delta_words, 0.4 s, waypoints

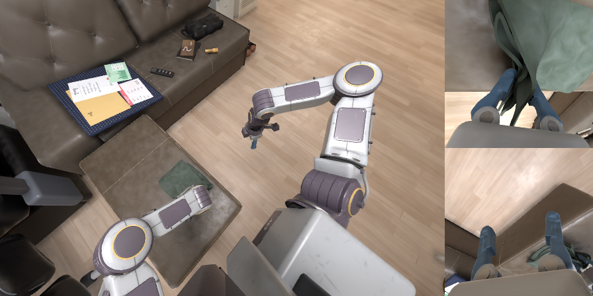R 126 610 285, 1 100 0, 30 0 -95, 72. L -108 722 44, -18 97 17, -71 -24 66, 7. Base. Camera 795, 0 93 36, 100 0 0

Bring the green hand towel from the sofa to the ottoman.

R right 0 L right 34 down 36 near 31 tipaway 0 open 10 B500500500
